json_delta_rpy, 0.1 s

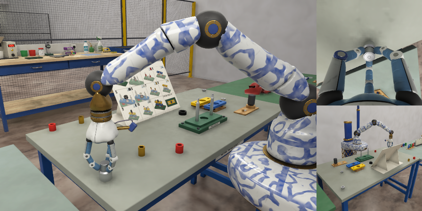R 519 336 49, 0 -1 -100, -36 93 -1, 25, tips 0 -21 147, 18 11 147, -18 10 147. Base. Camera 17 772 442, 55 -78 -30, -82 -58 1

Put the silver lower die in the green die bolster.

{"arm": {"grip": 0.06, "thumb": {"thumb_x": 0.0, "thumb_y": 6.7, "thumb_z": -3.6}, "index": {"index_x": -7.5, "index_y": -4.4, "index_z": -5.0}, "middle": {"middle_x": 7.1, "middle_y": -4.9, "middle_z": -4.2}}}
